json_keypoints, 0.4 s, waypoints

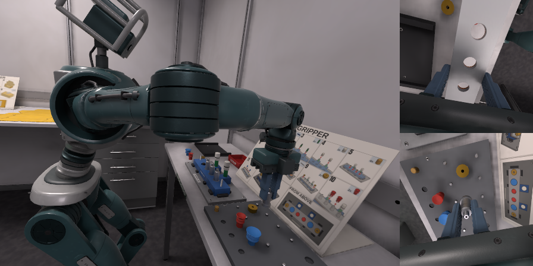R 475 -367 92, -1 1 -100, 100 3 -1, 17. L 396 215 104, 0 1 -100, -100 -1 0, 56. Base. Camera 149 -727 345, 31 92 -24, 95 -29 10
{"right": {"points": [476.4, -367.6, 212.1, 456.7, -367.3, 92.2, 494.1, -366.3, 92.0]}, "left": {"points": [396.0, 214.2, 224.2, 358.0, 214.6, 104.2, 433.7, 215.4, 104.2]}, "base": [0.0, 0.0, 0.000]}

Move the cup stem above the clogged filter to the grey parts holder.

{"right": {"points": [478.9, -388.0, 155.4, 464.1, -388.1, 35.5, 492.8, -387.4, 35.4]}, "left": {"points": [395.9, 214.1, 225.1, 360.9, 214.6, 105.2, 430.6, 215.4, 105.1]}, "base": [0.1, 0.0, 0.000]}
